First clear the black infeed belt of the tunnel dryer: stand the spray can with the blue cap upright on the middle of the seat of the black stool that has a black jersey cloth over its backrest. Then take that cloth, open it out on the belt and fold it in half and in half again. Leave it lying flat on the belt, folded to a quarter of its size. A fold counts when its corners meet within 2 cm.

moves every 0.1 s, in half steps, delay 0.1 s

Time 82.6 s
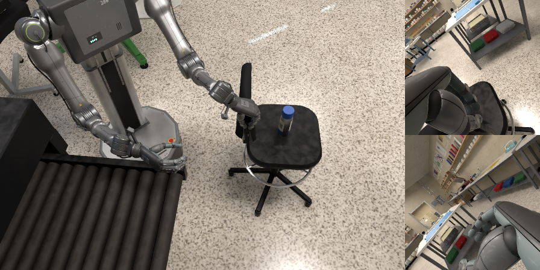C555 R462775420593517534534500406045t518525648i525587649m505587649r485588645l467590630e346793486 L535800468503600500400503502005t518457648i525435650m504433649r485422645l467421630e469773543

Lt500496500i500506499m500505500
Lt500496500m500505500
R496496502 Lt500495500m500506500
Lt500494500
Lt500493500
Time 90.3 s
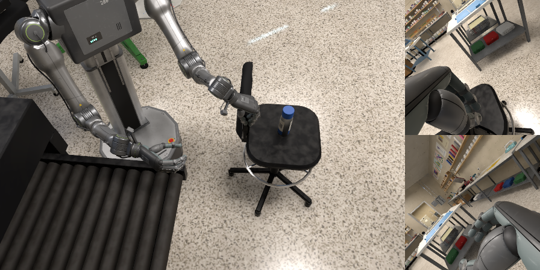C555 R462775420593517533534500406045t518525648i525587649m505587649r485588645l467590630e346793486 L534793467504600500400504503003t518455648i525433649m505434649r486440642l469435629e471771541

L502484523t500504500i500496500m500496500r499490503l499493501
L499486531t500501500i500499500m500499500r500494502l500497501
L498488539t500505500i500496500m500495500r500494501l500495500
L497490546t500501500i500499500m500499500r500498500l500499500
R499498502 L496492550t500504500i500496500m500496500r500496500l500496500
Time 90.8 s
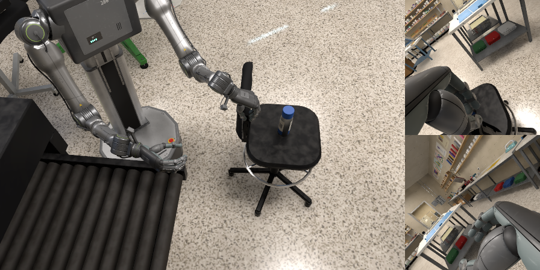C555 R462775420593517534534500406045t518525648i525587649m505587649r485588645l467590630e346793486 L534790471504600500400504502010t518458648i525430649m505430649r485430644l467427630e472772544

L498492551t500501500i500499500m500499500r500499500l500499500
L499492554t500505500i500495500m500496500r500496500l500496500
L500492552500500500500t500502500i500499500m500499500r500499500l500499500
L498494544t500504500i500496500m500496500r500496500l500496500
L497494534t500506500i500494500m500493500r500493500l500494500
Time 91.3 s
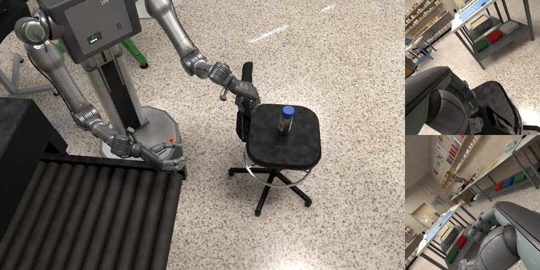C555 R462775420593517534534500406045t518525648i525587649m505587649r485588645l467590630e346793486 L534788483504600500400504502021t517464648i525425649m505425649r485425644l467422630e473777552

Lt500509500i500490500m500490500r500490500l500490500
L498496511t500511500i500489500m500490500r500489500l500489500
Lt501511500i500489500m500490500r500490500l500489500
Lt501509500i500492500m500492500r500492500
Lt500505500r500496500l500496500
